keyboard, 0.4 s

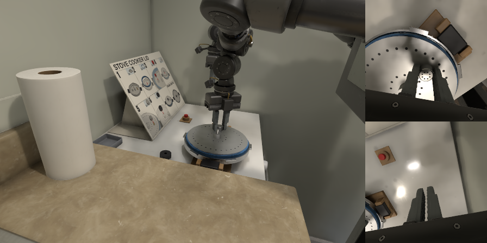R 144 231 917, 0 100 0, 38 0 92, 6. L 143 319 645, 1 100 0, 97 -1 26, 24. Base. Camera 391, 2 43 90, 100 -4 0

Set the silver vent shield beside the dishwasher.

R> z2 L> r4 x24
